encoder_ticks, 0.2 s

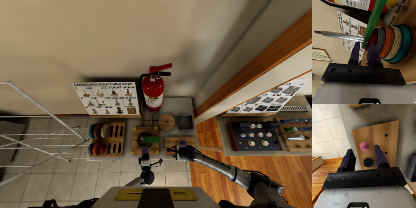R joints -4 43 -63 112 25 -53 -30, 164 -141 61, 0 35 -94, 100 1 0, 50. L joints -23 14 -57 84 -114 -74 31, 191 78 116, 99 13 1, 1 0 -100, 24. Torso joints 538. Base. Head 0 69. Camera 216 0 913, 36 0 -93, 0 -100 0
2003,2539,1326,3325,2336,1443,1708,50,1784,2210,1399,3004,756,1202,2402,24,538,0,0,2048,2049,2831

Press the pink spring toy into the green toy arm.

2008,2519,1322,3301,2330,1441,1706,43,1784,2210,1399,3004,756,1202,2402,24,538,0,0,2048,2049,2831
